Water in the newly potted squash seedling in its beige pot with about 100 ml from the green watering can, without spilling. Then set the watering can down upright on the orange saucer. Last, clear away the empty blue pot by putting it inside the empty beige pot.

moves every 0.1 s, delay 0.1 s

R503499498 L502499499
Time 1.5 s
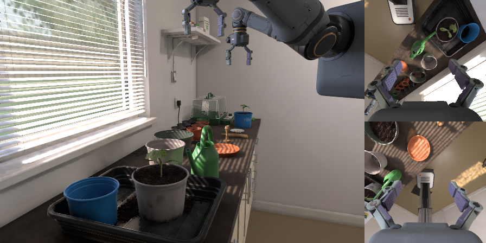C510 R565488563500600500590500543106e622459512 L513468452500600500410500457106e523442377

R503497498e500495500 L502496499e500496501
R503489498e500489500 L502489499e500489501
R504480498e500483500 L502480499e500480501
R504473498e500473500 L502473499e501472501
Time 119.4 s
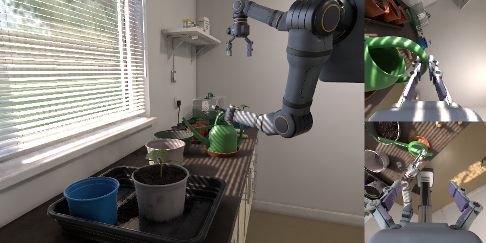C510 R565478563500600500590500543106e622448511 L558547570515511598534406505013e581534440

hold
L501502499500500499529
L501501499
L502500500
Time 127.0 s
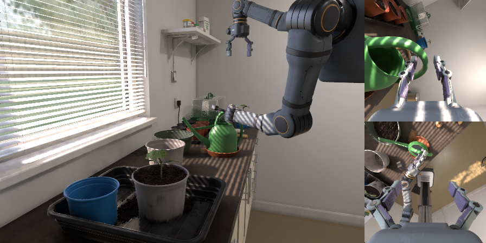C510 R565478563500600500590500543106e622448511 L558547571516511598533406505042e581534440

hold
hold
hold
hold
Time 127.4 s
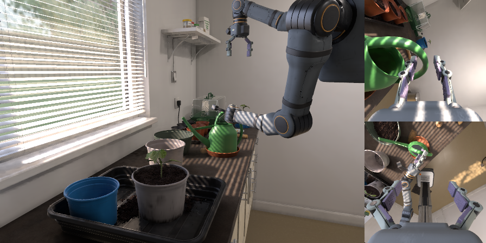C510 R565478563500600500590500543106e622448511 L558547571516511598533406505042e581534440

hold
hold
hold
hold
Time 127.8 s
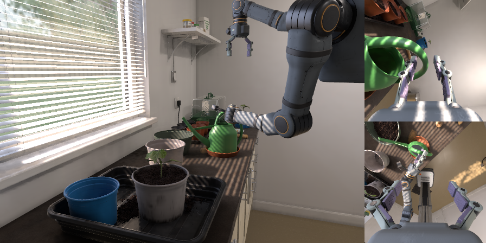C510 R565478563500600500590500543106e622448511 L558547571516511598533406505042e581534440

hold
hold
hold
hold
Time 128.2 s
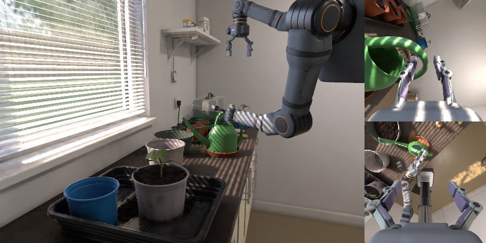C510 R565478563500600500590500543106e622448511 L558547571516511598533406505042e581534440

hold
hold
hold
hold
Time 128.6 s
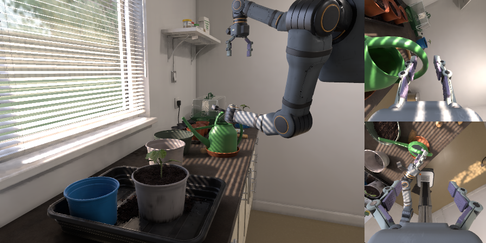C510 R565478563500600500590500543106e622448511 L558547571516511598533406505042e581534440

hold
hold
hold
hold
